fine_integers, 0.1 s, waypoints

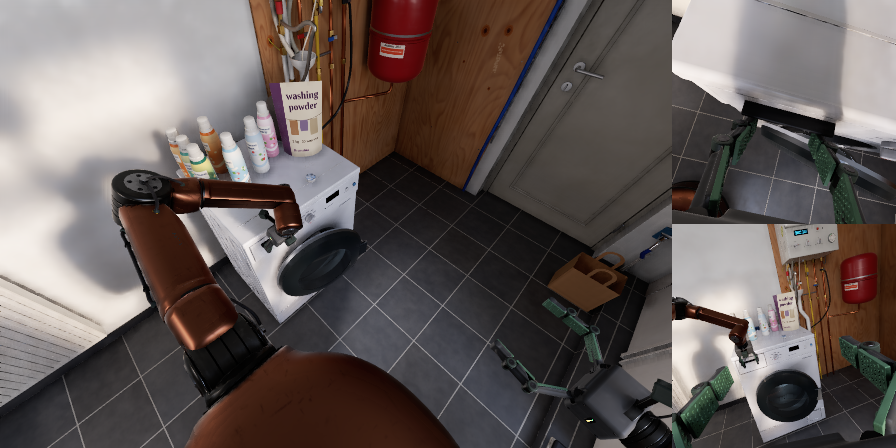R 477 -61 1127, 23 97 -7, 97 -22 6, 138. L 347 628 797, 0 44 -90, 100 0 0, 74. Camera 100 55 1649, 43 45 -79, 72 -69 0
47685,-6092,112690,-14128,-11847,-13752,13798,34652,62786,79705,-19695,-19706,-4512,7403

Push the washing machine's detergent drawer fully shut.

47626,-6163,112718,-14121,-11844,-13759,13800,34703,56596,85293,-19694,-19731,-4613,12677
